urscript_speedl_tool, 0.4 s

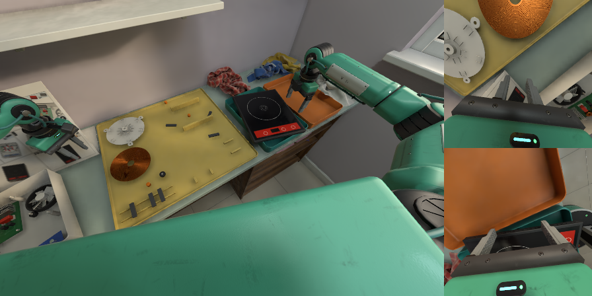R 349 472 575, 0 100 0, 26 0 -96, 100. L -536 470 294, 0 100 0, -28 0 -96, 35. Base. Camera 1357, 0 83 55, 100 0 0

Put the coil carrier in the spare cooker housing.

speedl(in_tool([0.000, 0.000, 0.000, 0.00, 0.00, 0.00]), a=5) # right
rq_move(23) # right
speedl(in_tool([0.057, -0.264, 0.015, 0.00, 0.00, -0.53]), a=5) # left
rq_move(173) # left
set_base([0.000, 0.000, 0.000])
